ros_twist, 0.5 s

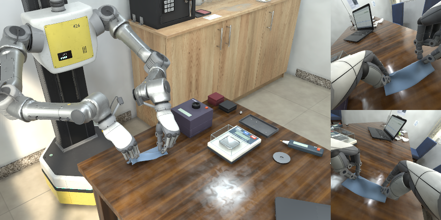R 799 -112 799, -2 28 -96, 100 -3 -3, 0, tips 17 42 133, 18 58 134, 7 48 68, -11 47 60. L 812 5 769, -4 -27 -96, -100 4 3, 0, tips 18 -44 133, 18 -59 135, 7 -49 67, -11 -46 61. Camera 1547 -550 1555, -66 52 -55, 63 77 -3

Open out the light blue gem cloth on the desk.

right_twist: {linear: {x: 0.000, y: -0.001, z: 0.000}, angular: {x: 0.00, y: 0.00, z: 0.00}}
right_gripper: {position: 0.000}
right_thumb: {thumb_x: 0.000, thumb_y: 0.000, thumb_z: 0.000}
right_index: {index_x: 0.000, index_y: 0.000, index_z: 0.000}
right_middle: {middle_x: 0.000, middle_y: 0.000, middle_z: 0.000}
right_ring: {ring_x: 0.000, ring_y: 0.000, ring_z: 0.000}
left_twist: {linear: {x: 0.003, y: -0.001, z: -0.004}, angular: {x: 0.00, y: 0.00, z: 0.00}}
left_gripper: {position: 0.005}
left_thumb: {thumb_x: -0.006, thumb_y: 0.035, thumb_z: 0.008}
left_index: {index_x: -0.006, index_y: -0.031, index_z: 0.010}
left_middle: {middle_x: -0.002, middle_y: 0.003, middle_z: 0.017}
left_ring: {ring_x: 0.000, ring_y: 0.004, ring_z: 0.021}
